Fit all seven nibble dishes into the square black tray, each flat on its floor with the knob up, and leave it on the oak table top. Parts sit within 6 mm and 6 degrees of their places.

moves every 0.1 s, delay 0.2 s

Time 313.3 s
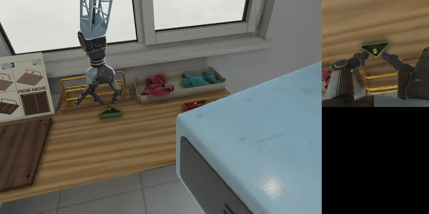C537 R432631440500600499400500504035t500470676i530625657m500528678r470623659e482481374

R500502500
R499505500501500500500
R499510501
R499513501
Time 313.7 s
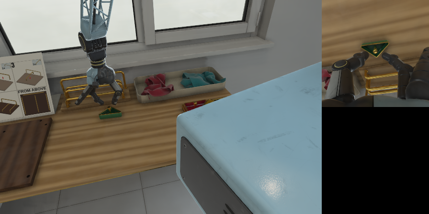C537 R432632440499600499400499504035t500470676i530625657m500528678r470623659e483481374

R500515500
R500514500e496513499
R500511500
R500508500
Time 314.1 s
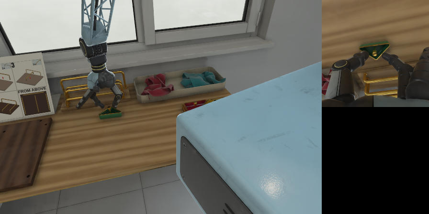C537 R432637440500600500400500504035t500470676i530625657m500528678r470623659e482485374

R500503500
hold
hold
hold
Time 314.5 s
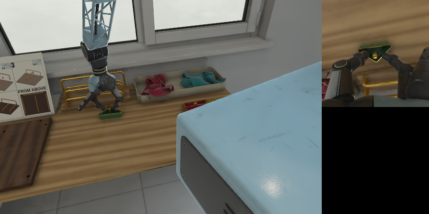C537 R432640440499600500400499504035t500470676i530625657m500528678r470623659e481489374

R500500500t500502500m500499500r500502498
Rt500505500m500496500
hold
Rt500505500m500496500
Rt500505500m500496500
Rt500505500m500496500
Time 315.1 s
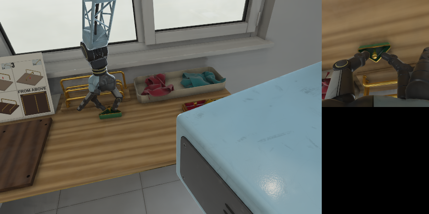C537 R432640440499600500400499504029t500473676i530625657m500526678r470622659e481489374

Rt500505500m500496500
Rt500505500m500496500
Rt500502500m500496500
R500500500t500499500m500496500
